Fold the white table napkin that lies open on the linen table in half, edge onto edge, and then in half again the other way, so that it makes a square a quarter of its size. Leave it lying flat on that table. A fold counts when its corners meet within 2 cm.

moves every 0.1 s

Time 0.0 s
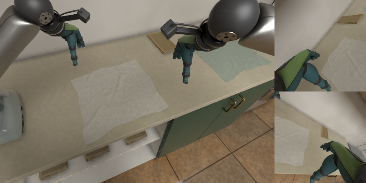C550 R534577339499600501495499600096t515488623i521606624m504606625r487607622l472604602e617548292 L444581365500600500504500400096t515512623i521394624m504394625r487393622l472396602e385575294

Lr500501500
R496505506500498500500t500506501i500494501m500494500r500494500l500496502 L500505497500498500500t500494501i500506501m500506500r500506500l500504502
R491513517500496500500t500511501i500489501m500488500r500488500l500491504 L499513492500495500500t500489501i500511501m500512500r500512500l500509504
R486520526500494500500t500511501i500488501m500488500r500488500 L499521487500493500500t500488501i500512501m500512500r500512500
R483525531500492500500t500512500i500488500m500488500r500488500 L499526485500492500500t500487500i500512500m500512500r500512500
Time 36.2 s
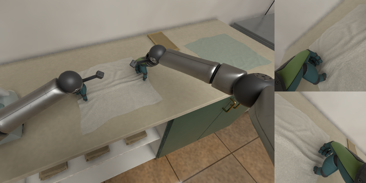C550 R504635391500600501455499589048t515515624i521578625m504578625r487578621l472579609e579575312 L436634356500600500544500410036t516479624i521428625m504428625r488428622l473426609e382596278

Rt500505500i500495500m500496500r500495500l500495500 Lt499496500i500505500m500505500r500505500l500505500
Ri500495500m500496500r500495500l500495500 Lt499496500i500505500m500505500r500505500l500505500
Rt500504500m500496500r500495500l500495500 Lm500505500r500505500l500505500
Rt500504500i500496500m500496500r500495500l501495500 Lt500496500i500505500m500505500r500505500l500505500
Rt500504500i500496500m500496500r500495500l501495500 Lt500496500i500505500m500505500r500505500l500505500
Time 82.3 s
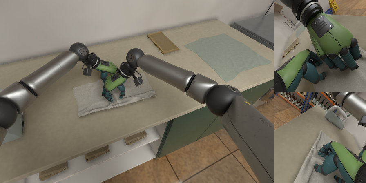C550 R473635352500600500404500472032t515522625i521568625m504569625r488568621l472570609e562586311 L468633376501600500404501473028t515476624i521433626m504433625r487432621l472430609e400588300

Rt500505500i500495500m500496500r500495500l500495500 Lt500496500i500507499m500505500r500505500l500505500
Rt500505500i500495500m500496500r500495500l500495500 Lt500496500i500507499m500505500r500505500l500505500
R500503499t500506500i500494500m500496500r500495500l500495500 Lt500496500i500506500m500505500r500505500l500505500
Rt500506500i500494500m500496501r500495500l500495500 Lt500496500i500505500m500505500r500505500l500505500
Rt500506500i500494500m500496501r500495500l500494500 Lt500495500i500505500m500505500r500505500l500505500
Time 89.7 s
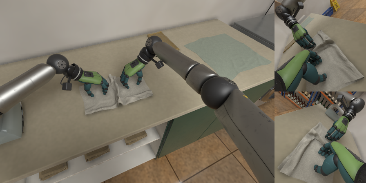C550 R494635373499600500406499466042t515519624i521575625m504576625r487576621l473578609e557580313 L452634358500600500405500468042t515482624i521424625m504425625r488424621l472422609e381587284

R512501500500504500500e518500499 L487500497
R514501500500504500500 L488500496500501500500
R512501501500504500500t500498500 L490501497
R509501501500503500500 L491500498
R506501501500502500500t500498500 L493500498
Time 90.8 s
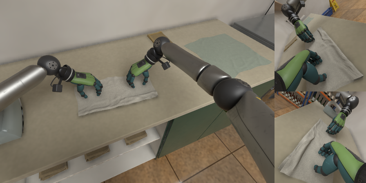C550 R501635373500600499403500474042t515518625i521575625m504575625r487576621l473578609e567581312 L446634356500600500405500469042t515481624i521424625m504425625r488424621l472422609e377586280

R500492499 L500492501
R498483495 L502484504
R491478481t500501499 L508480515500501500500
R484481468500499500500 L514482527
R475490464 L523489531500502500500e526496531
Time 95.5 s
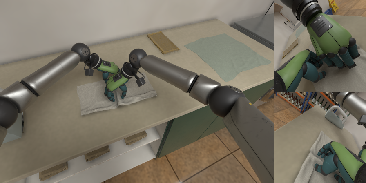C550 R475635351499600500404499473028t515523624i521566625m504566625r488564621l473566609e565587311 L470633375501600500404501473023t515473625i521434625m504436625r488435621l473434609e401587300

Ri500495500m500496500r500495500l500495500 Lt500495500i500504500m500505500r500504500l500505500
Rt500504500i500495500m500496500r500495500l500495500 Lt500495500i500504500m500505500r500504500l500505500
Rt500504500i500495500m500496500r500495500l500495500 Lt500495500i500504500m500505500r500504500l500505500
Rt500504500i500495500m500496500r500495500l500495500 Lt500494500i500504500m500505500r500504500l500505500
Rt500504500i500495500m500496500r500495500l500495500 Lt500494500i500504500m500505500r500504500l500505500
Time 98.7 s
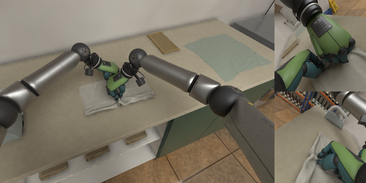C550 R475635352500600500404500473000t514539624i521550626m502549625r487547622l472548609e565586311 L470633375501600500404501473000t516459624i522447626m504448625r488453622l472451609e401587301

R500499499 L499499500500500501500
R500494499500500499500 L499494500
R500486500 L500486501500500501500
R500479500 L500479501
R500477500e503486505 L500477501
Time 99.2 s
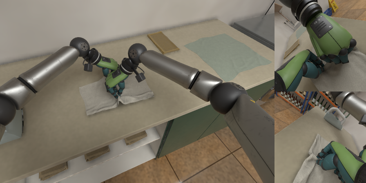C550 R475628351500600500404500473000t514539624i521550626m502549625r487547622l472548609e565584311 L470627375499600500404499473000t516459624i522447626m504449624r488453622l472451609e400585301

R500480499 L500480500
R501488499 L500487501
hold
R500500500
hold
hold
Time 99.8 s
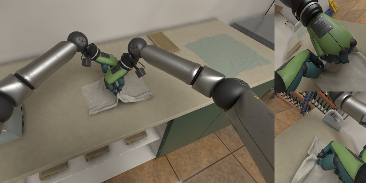C550 R475624351500600500404500473000t514539624i521550626m502549625r487547622l472548609e566581313 L470622375499600500404499473000t516459624i522447626m504449624r488453622l472451609e400583302

hold
hold
R496494499499500502500 L496493499499500503500
R492486497498500505500 L492485498498500506500
R485478495497500509500 L486477497497500509500
R478473493497500512500 L481472495496500512500e496474506
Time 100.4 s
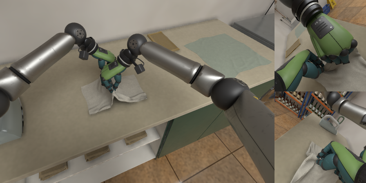C550 R470617350490599497404490473000t514539624i521550626m502549625r487547622l472548609e565581313 L465615374489599497404488473000t516459624i522447626m504449624r488453622l472451609e399578303

R474472492496500514500 L475470493496500514500
R472473492496500514500 L472472492496500514500
R471474492496500513500 L471474492496500513500
R470475492496500513500 L471475492496500513500
R470475492496501513500 L470474492496500513500
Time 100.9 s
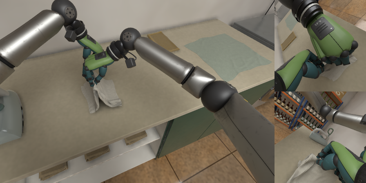C550 R453602345466594490410465475000t514539624i522550626m502549625r487547622l472548609e558583312 L449600369464593490411463475000t516459624i522447626m504449624r488453622l472451609e396565305

R471476491497501512500e486502499 L471475492496500512500
R474478492497500511500 L474477493497501510500
R480482494498500509500 L479482494497501509500
R488490497499500505500 L488490497
hold
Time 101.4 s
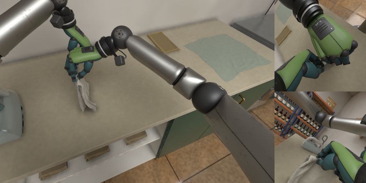C550 R442592342453587487416451477000t514539624i522550626m502549625r487547622l472548609e551584312 L438591366451586487417450477000t516459624i522447626m504449624r488453622l472451609e394558304

L499500500
hold
hold
hold
hold
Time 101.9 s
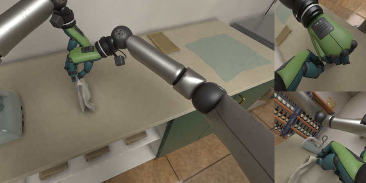C550 R442593342453587487416451477000t514539624i522550626m502549625r487547622l472548609e551584312 L438591366451586487417449477000t516459624i522447626m504449624r488453622l472451609e394558304

hold
hold
hold
hold
hold
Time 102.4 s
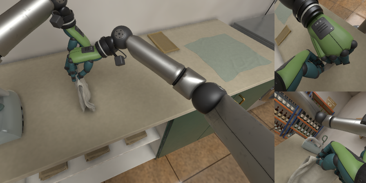C550 R442593342453587487416451477000t514539624i522550626m502549625r487547622l472548609e551584312 L438591366451586487417449477000t516459624i522447626m504449624r488453622l472451609e394558304

hold
hold
hold
R500499500 L500498500
R501493500 L501492501
R502486500 L502487501
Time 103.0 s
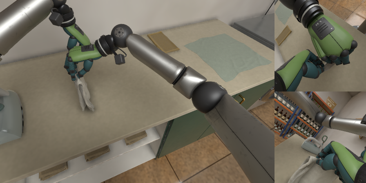C550 R442590342453587487416451477000t514539624i522550626m502549625r487547622l472548609e551584312 L438589366451586487417450477000t516459624i522447626m504449624r488453622l472451609e394557304

R502485500 L502486501
R502489500 L502488501
R501494500 L501493500
L501498500
hold
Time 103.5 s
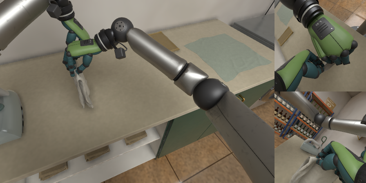C550 R443586342453587487416451477000t514539624i522550626m502549625r487547622l472548609e552581313 L439584366451586487417450477000t516459624i522447626m504449624r488453622l472451609e396555305

hold
hold
hold
hold
hold
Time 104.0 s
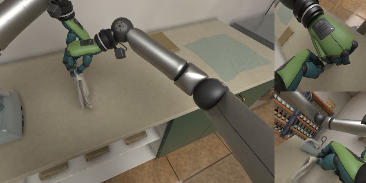C550 R443586342453587487416451477000t514539624i522550626m502549625r487547622l472548609e552581313 L439585366451586487417449477000t516459624i522447626m504449624r488453622l472451609e396555305

hold
hold
hold
hold
hold
hold
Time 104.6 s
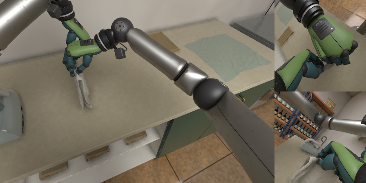C550 R443586342453587487416451477000t514539624i522550626m502549625r487547622l472548609e552581313 L439585366451586487417449477000t516459624i522447626m504449624r488453622l472451609e396555305

R508508502 L507508502
R517516505 L516516505e509503506
R529518508 L528519509
R537516510e528510495 L536516511
R541515511e530508495 L541515511
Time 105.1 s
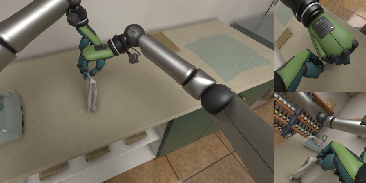C550 R454593346452587487416451477000t514539624i522550626m502549625r487547622l472548609e560586311 L450592370451586486417449477000t516459624i522447626m504449624r488453622l472451609e403557309

R541516511e528509493 L542515512
R540517511e525509492 L540517512
R539520511e523509492 L538520511
R537523510 L537524511
R533526509 L533527510
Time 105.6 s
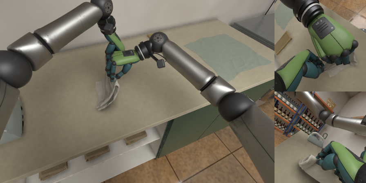C550 R476604352452587487416451477000t514539624i522550626m502549625r487547622l472548609e574591307 L472602376451586486417449477000t516459624i522447626m504449624r488453622l472451609e422560316

R531530509 L530531509
R530534508 L529533508
R529534508500500500500 L529534508
R529533509 L529534509
R530532509e509505494 L530533509
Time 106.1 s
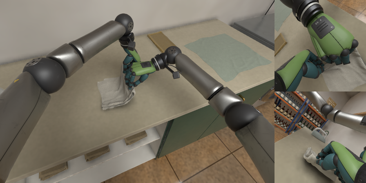C550 R491620356452587487416451477000t514539624i522550626m502549625r487547622l472548609e579598302 L487618380451586486417449477000t516459624i522447626m504449624r488453622l472451609e441567318

R530529508 L529529508e545502498
R525521506 L524521506501500501500e540497497
R516512504 L516512505
R508505503 L508506503
hold
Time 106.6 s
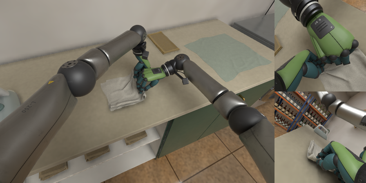C550 R504632359452587487416451477000t514539624i522550626m502549625r487547622l472548609e582599300 L499630383451586486417449477000t516459624i522447626m504449624r488453622l472451609e460568316

R500500500
hold
Lt505464480r500499500
L499500500t503477489i498513494m500501498r499492501l498493501
L498499500t500502498i499490500m500487500r499480502l498484501
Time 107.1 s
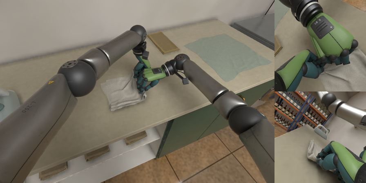C550 R504632359453587487416451477000t514539624i522550626m502549625r487547622l472548609e582598300 L499630383451586487417449477000t515459623i522446626m504447624r487449622l471447610e460568316

Lt499521501i499483500m500478501r499471502l499477501
L500498500t500527502i500479500r500479500l502478499
L502497500500500499500i500483499m500485501r501490498
L502496501500500498500t500509500i500492499m500494500r501497498l502493499
L503493501501500496500
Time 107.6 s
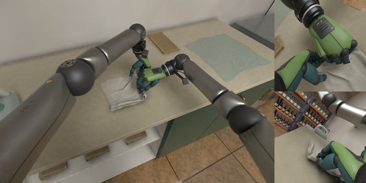C550 R504632359453587487416451477000t514539624i522550626m502548625r487547622l472548609e582599300 L500628384453587487416451477045t515483625i521423625m504424625r488424622l473422610e459567316

L504489501502500494500
L504482501503500490500
L503478501503500487500
L497483502504499485500
L492492502505499485500
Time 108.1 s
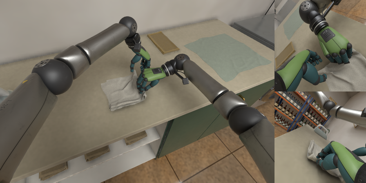C550 R504632359453587487416451477000t514539624i522550626m502548625r487547622l472548609e582599300 L501620385473596493408472474044t515483624i521423625m504424625r488423622l473421610e443568318

L489496501505499483500e456513495
L489497501505498483500
L489498501505498483500
L488498501505498482500
L488499500505498483500
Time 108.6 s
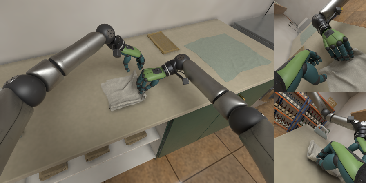C550 R504632359453587487416451477000t514539624i522550626m502548625r487547622l472548609e582599300 L496618385506600502405506469044t515483624i521423625m504424625r488423622l473421610e422577313

L486500500505498485500
L475501501501499495500
L464502503497500507500
L465504502496500511500
L471507501496500510500
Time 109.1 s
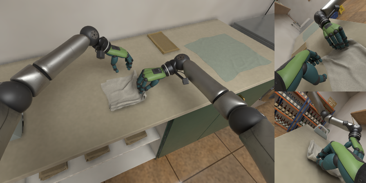C550 R504632359453587487416451477000t514539624i522550626m502548625r487547622l472548609e582599300 L482619386506600502405506468044t515483624i521423625m504424625r488423622l473421610e412580309

L483504501498500506500
hold
hold
hold
L495501497500499500500t500505500i500495500m500494500r500494500l500494500
L489501495500497500500t500511500i500489500m500489500r500488500l500489499e486498494
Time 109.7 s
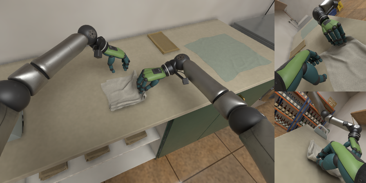C550 R504632359453587487416451477000t514539624i522550626m502548625r487547622l472548609e582599300 L477620386500600500405501468046t515484624i521422625m504423625r488422622l473420610e410579309

L484502494500495500500t500516500i500484500m500484500r500484500l500488499
L482503493500495500500t500513500m500487500r500488500l500492498
L482507493500494500500i500493500
L483508494500493500500l500497499
L486509494500493500500l500499500
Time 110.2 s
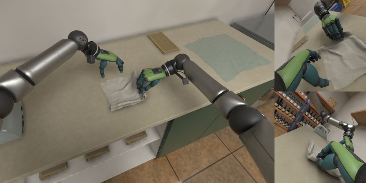C550 R504632359453587487416451477000t514539624i522550626m502548625r487547622l472548609e582599300 L468623382500600500410500457080t515500624i521406625m504406625r488406622l472407608e400580303

L489510496500493500500l500499500
L493513497500494500500l500499499
L497515499500496500500
L499514499
L500511500
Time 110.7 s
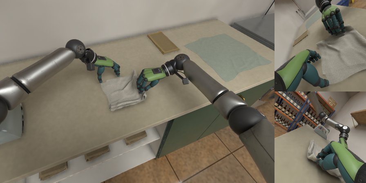C550 R504632359453587487416451477000t514539624i522550626m502548625r487547622l472548609e582599300 L464629381501600500414501449080t515501624i521406625m504406625r488406622l473408608e397583300

L500506500
hold
hold
L501503500
L501506499500501500500
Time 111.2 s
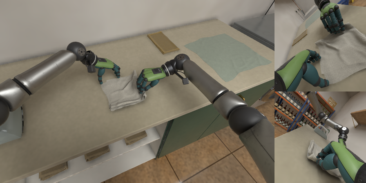C550 R504632359453587487416451477000t514539624i522550626m502548625r487547622l472548609e582599300 L465632381500600500414501450080t515501624i521406625m504406625r488406622l473408608e397584300

L501507499
L501505500
hold
L500502500
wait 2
L499502499500501501500t500494500i500506500m500506500r500505500l499506501
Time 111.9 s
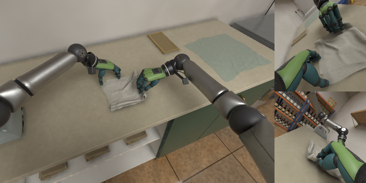C550 R504632359453587487416451477000t514539624i522550626m502548625r487547622l472548609e582599300 L465634381501600501413501450080t515501624i521406625m504406625r488406622l473409608e398585300

L499502498500502501500t500489500i500511500m500511500r500511500l499506501
L499502497499503500500t500485501i500508501m500504500r500505500l499500500
L499502497499503500500t502469497i500517500m500508500r500505500l500499499
L499503497499504501500t503458490i500524497m500512498r500505500l500500499
L499503496499504501500t503464489i500523496m500514498r500507500l500504499
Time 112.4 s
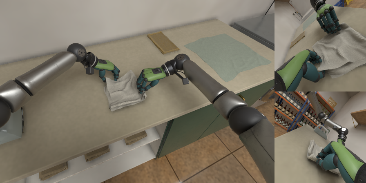C550 R504632359453587487416451477000t514539624i522550626m502548625r487547622l472548609e582599300 L465634380501600500410501456020t517460620i521429624m504422624r488417622l474418611e398585300

L499503496500504500500t501482493i500518496m500515498r500511500l499507498
L499501497500504500500t499501502i500507500m500510500r500514500l499512498
Lt498512506i500500501r500514500l499512499
Lt498512506i500499502m500503501r500511500l500510500
L500501500t499510504r500507500l500507500
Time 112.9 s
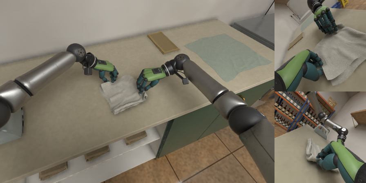C550 R504632359453587487416451477000t514539624i522550626m502548625r487547622l472548609e582599300 L464634379501600500409501459010t516462621i521439624m504434624r488435622l472434609e398585299

Lt500507503i500498502
Lr500503500l500503500
Lt500503501m500501501r500503500
L500501500r500502500
L500498501t499503501i500496501m500499501r500498500l500498500
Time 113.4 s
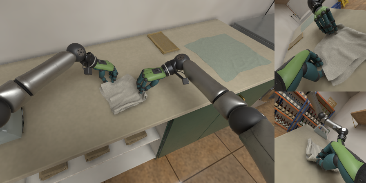C550 R504632359453587487416451477000t514539624i522550626m502548625r487547622l472548609e582599300 L464633379501600500409501459016t516468624i521438625m504436625r488440622l472438609e398585299

L499495504t499505501i500494501m500498500r500494500l500494500
L497492509t499506501m500497500r500493500l500493500
L495490513t500504500
L494487517
L494484517
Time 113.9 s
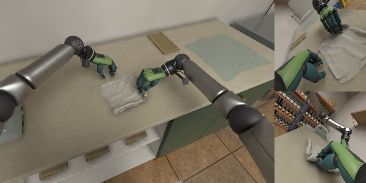C550 R504632359453587487416451477000t514539624i522550626m502548625r487547622l472548609e582599300 L462628385501600500409500459026t515474624i521433625m504433625r488433622l472430609e401582302

L496483513
L497487508
Le501493503
L500499501
hold
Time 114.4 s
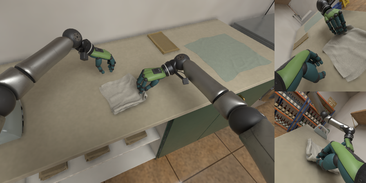C550 R504632359453587487416451477000t514539624i522550626m502548625r487547622l472548609e582599300 L461624388500600500409500459026t515474624i521433625m504432625r488433622l472430609e403579305

hold
R499500500t506535481i497478489m503492495r500502500l500502500
R499499500t503516493i499495497m501503499r500508500l498511501
Rt501491499i500517501m501520501r498526502l499522501
R500498500t501479500i499524500m500523501r499525500l501525500
R501497500t501474501i499524499m501518500r501518500l502518499
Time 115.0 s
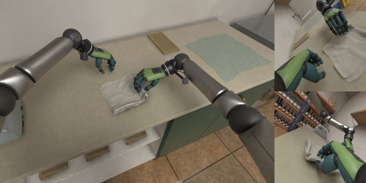C550 R504631359453587487416451477026t515528624i521568626m503568626r486571623l472572610e582598300 L461624388500600500409500459026t515474624i521433625m504432625r488433622l472430609e403579305

R502496500500500499500t500484501i500513499m501511500r501508498
R503493501501500496500t500495501i500504500l501503499
R503489501502500494500
R504483501503500490500t500501500i500499500r500501500l500501500
R505479501504500487500
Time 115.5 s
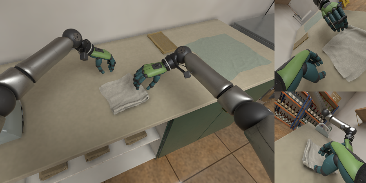C550 R506625360464593490411463475043t515518625i521575625m504576625r487576621l473578609e585594301 L461624388500600500409500459026t515474624i521433625m504432625r488433622l472430609e403579305

R507484505504499485500
R509495510504498485500
R511500513505497485500 L500500500
R512501513505497484500
R510500511504498486500
